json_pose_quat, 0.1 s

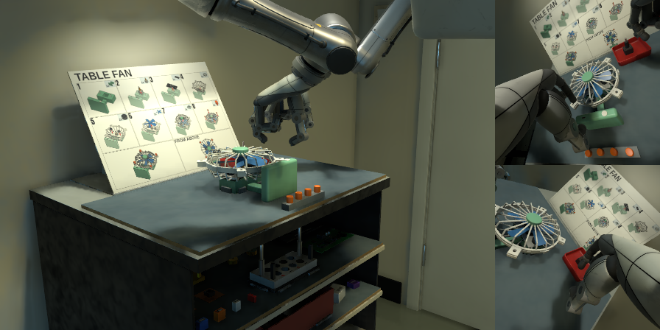R 647 -196 113, 0 1 -100, 79 61 1, 22, tips 15 24 122, 17 78 123, 7 47 80, -11 44 71. L 509 -29 128, 2 -1 -100, -90 -44 -1, 29, tips 14 -19 123, 17 -82 124, 7 -47 80, -11 -44 71. Camera -245 675 346, 75 -62 -25, -64 -77 -2
{"right": {"position": [0.647, -0.196, 0.113], "rotation": [0.000, -0.441, -0.898, -0.004], "gripper": 0.022, "thumb": [0.015, 0.024, 0.122], "index": [0.017, 0.078, 0.123], "middle": [0.007, 0.047, 0.080], "ring": [-0.011, 0.044, 0.071]}, "left": {"position": [0.509, -0.029, 0.128], "rotation": [0.001, -0.849, 0.528, -0.010], "gripper": 0.029, "thumb": [0.014, -0.019, 0.123], "index": [0.017, -0.082, 0.124], "middle": [0.007, -0.047, 0.080], "ring": [-0.011, -0.044, 0.071]}}

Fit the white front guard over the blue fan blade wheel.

{"right": {"gripper": 0.023, "middle": [0.007, 0.047, 0.079]}, "left": {"position": [0.463, -0.032, 0.113], "rotation": [0.003, -0.880, 0.476, -0.002], "gripper": 0.030, "thumb": [0.015, -0.019, 0.123]}}
